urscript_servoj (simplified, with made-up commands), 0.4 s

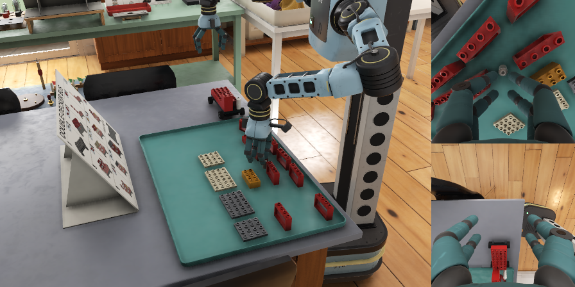R joints 64 60 -59 107 -100 101 30, 459 -281 921, 0 0 -100, -98 -21 0, 80, tips 19 -48 131, 19 48 131, -19 48 131, -19 -48 131. L joints 50 83 -72 119 -105 74 100, 373 352 799, 1 1 -100, 46 89 1, 16, tips 18 16 131, 19 -16 131, -19 -16 131, -19 16 131. Torso joints 655. Base. Camera 574 1417 1510, -6 -85 -52, -100 9 -3
right: servoj([1.1115, 1.0546, -1.0231, 1.8683, -1.7403, 1.7653, 0.5195])
right: rq_move(73)
right: set_thumb([0.019, -0.048, 0.131])
right: set_index([0.019, 0.048, 0.131])
right: set_middle([-0.019, 0.048, 0.131])
right: set_ring([-0.019, -0.048, 0.131])
left: servoj([0.8774, 1.4462, -1.2512, 2.0778, -1.8388, 1.2893, 1.7535])
left: rq_move(219)
left: set_thumb([0.018, 0.016, 0.131])
left: set_index([0.019, -0.016, 0.131])
left: set_middle([-0.019, -0.016, 0.131])
left: set_ring([-0.019, 0.016, 0.131])
set_torso([0.655])
set_base([0.000, 0.000, 0.0000])

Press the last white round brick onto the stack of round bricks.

right: rq_move(72)
right: set_index([0.019, 0.049, 0.131])
right: set_middle([-0.019, 0.049, 0.131])
right: set_ring([-0.019, -0.049, 0.131])
left: servoj([0.9107, 1.4953, -1.2100, 2.1282, -1.7806, 1.3447, 1.7448])
left: rq_move(218)
left: set_thumb([0.018, 0.016, 0.132])
left: set_middle([-0.019, -0.017, 0.131])
left: set_ring([-0.019, 0.017, 0.131])
